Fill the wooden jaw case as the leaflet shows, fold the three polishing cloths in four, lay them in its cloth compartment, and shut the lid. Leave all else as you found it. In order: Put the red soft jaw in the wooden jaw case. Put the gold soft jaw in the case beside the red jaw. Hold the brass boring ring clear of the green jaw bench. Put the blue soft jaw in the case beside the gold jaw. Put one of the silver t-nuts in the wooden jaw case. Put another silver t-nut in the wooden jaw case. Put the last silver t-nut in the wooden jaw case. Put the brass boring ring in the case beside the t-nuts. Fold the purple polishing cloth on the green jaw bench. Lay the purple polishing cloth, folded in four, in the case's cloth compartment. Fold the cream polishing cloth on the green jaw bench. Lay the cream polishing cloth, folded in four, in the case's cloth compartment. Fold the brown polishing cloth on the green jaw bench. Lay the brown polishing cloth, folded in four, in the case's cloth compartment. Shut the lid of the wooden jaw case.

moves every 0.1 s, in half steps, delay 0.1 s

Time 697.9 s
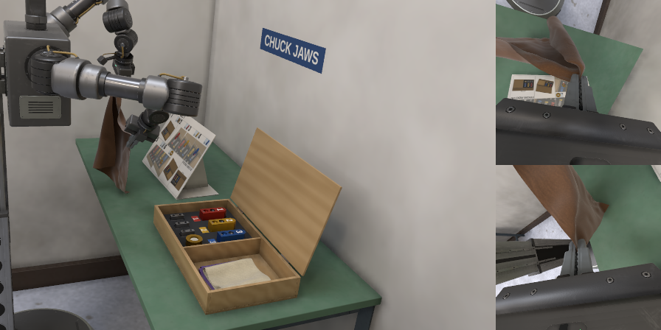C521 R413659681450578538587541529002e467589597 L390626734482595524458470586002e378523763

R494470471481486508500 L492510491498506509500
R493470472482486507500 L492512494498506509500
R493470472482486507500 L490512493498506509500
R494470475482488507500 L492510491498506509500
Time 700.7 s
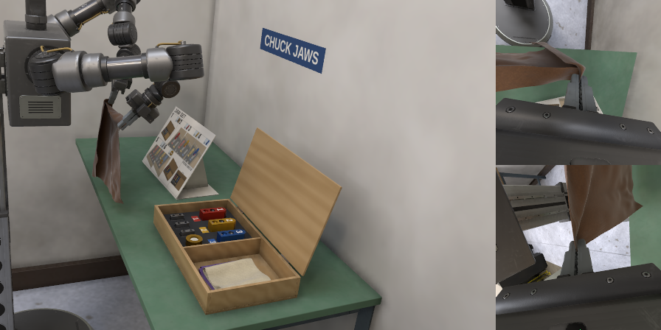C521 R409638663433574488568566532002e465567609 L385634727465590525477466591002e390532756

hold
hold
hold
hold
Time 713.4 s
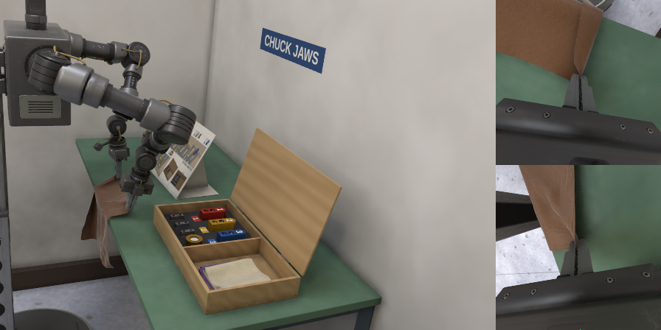C521 R418716667475597507589520541002e462616617 L394714732507600495452508587002e397597777

R528502513502500497500 L526506512
R526502515502500497500 L526506512502496501500
R525502514 L523508512502496504500
R523502512501500496500 L523510512502494504500
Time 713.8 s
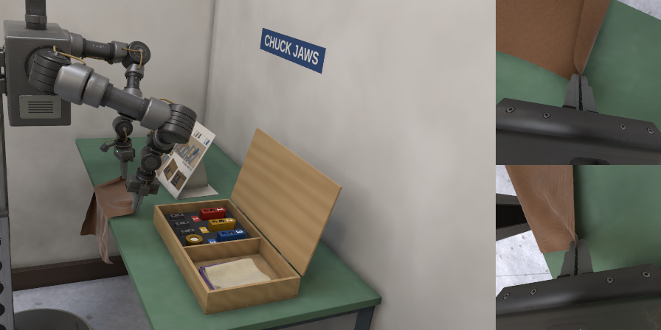C521 R424716670477597509589518541002e462615618 L399715734506600496449506586002e397596776

R524500511 L522510511502494504500
R523500510502500497500 L523510510502494504500
R523500510502500497500 L522512511502494504500e500512497
R521502508 L520512510502496504500e498514499
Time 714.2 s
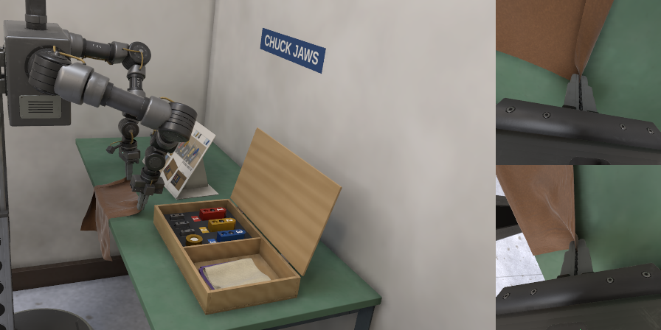C521 R428716672478597509590516541002e462614619 L403717736503600498446504584002e398597775

R520502510 L516510509502496504500e498514499
R516502509501500498500 L517508508503496502500
R512500507 L511506506
R508500503 L508504503502498501500
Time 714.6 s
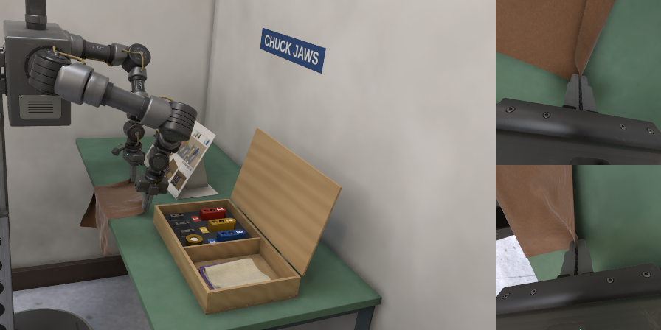C521 R432717674479597510590515542002e462614619 L407719738500600499443501582002e398599775

hold
R502500501
hold
hold
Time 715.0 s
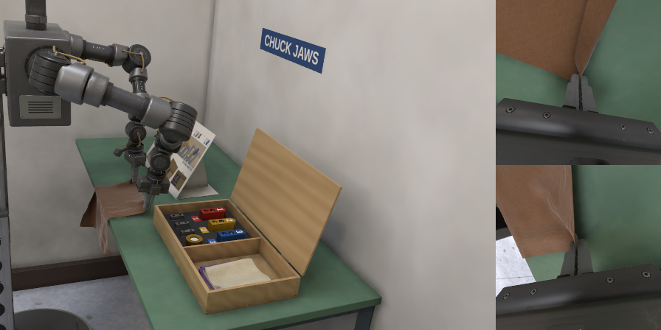C521 R433717674480597510590514542002e462613619 L408720738500600500443500582002e398600774

hold
hold
hold
hold
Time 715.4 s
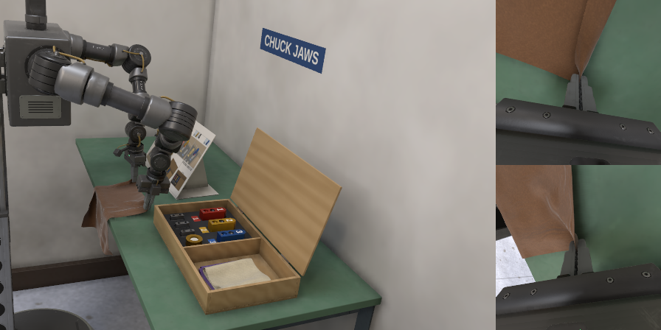C521 R433717674480597510590514542002e462613619 L408720739500600500443500582002e398600774

hold
hold
hold
hold
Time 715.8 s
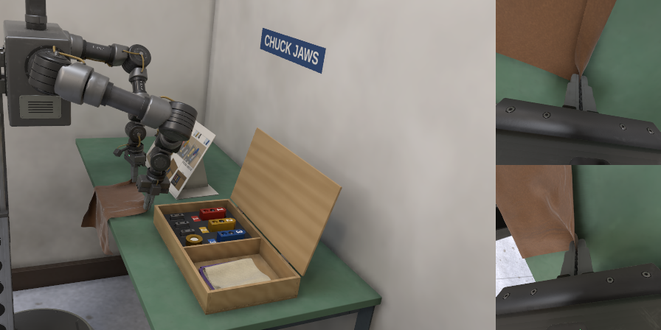C521 R433717674480597510590514542002e462613619 L408720738500600500443500582002e398600774

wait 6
L499500502500498500528
L496502505502498501500
L496502509
L493502512503498502500e493508510
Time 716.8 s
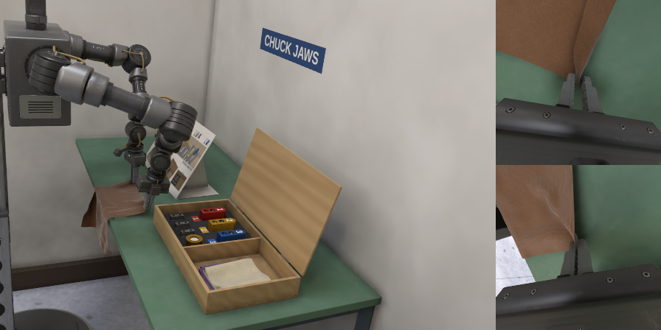C521 R433717674480597510590514542002e462613619 L407720739500600500442500581021e398600774

L494502515503496502500e488510516
L492502517504494501500e486512519
L493500520504496501500e487508518
L491500518506496502500e488508516
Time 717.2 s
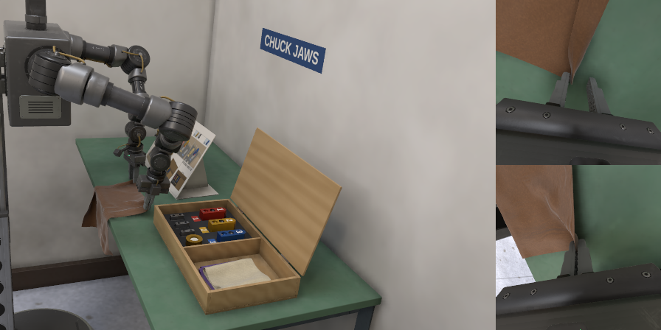C521 R433717674480597510590514542002e462613619 L406720741498600502440497580030e396601776

L490498520506496502500e489512512
L491500518506494502500e489512512
L491498518504494501500
L490498520503494502500
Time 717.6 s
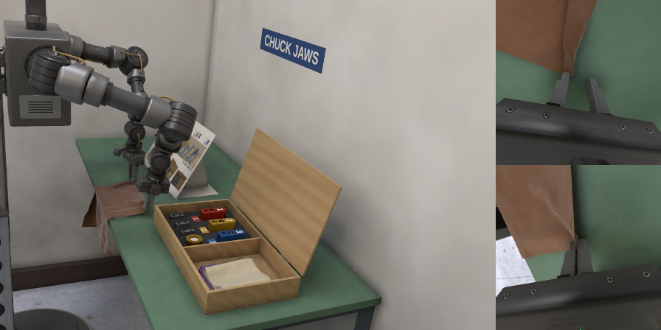C521 R433717674480597510590514542002e462613619 L405720745497600506438494578030e394603779

L491498518503496502500
L494500515503496502500
L496500509
hold
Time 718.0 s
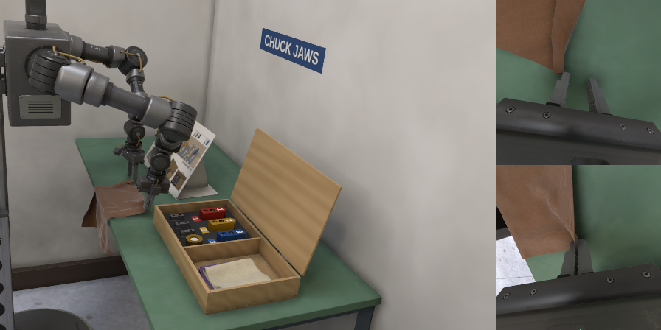C521 R433717674480597510590514542002e462613619 L403720748496600508436492576030e393603781

hold
hold
hold
hold
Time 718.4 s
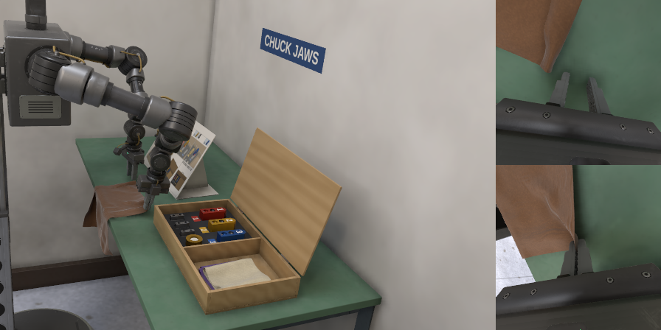C521 R433717674480597510590514542002e462613619 L403720749496600508435491576030e393603781

hold
hold
hold
L498498499500498500500
L500496497501494498500
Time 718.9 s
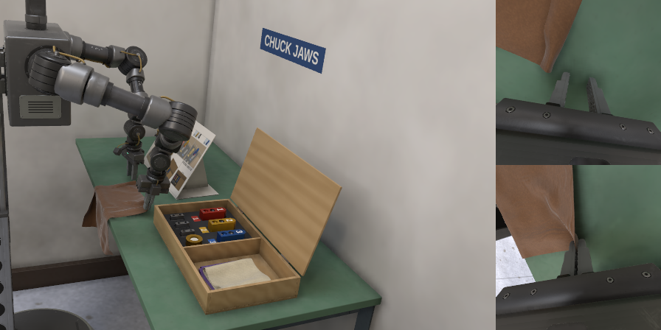C521 R433717674480597510590514542002e462613619 L403720749496600508435491576030e393603781

L498492496500490497500
L498490493497486498500e485508516
L496488492497480498500e478510526
L496486489495478496500e480512520
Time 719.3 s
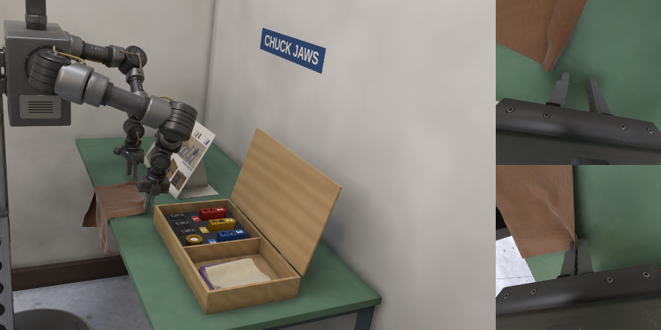C521 R433717674480597510590514542002e462613619 L403719748496600507430492571030e391604783

L496484489495476496500
L494484488495476496500
L495484486495476496500
L497484488495478496500
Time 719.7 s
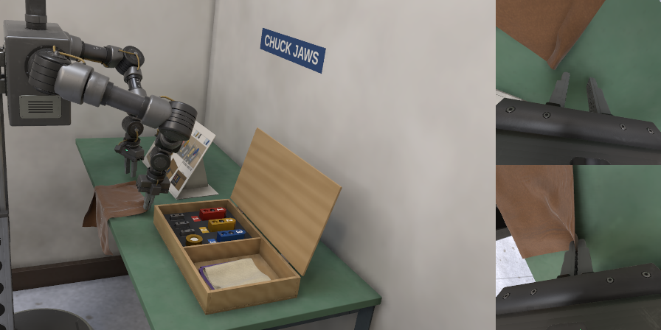C521 R433717674480597510590514542002e462613619 L402716746497600504421495561030e389604786

L498490493497484498500
hold
L498500499
hold
